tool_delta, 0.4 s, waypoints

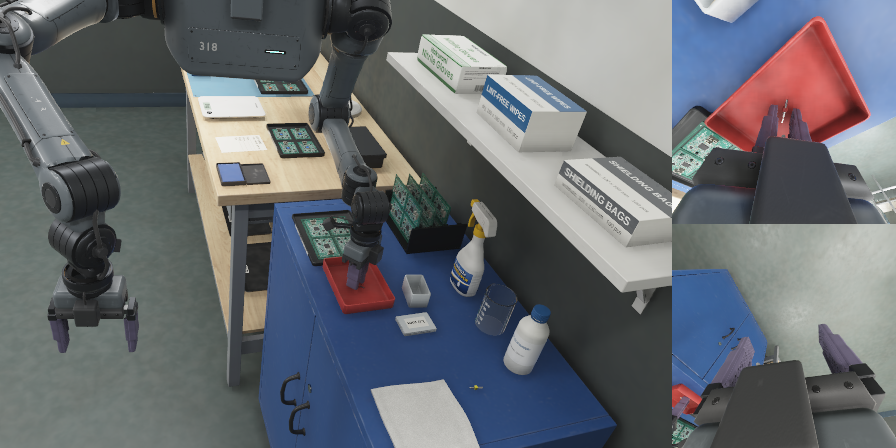R -290 732 651, 0 100 0, -99 0 -13, 94. L 163 881 1040, 0 100 0, -53 0 -85, 20. Base. Camera 900, 7 57 82, 99 -13 0

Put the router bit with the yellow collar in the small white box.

R500500500 L527506450500500501504 B500500500
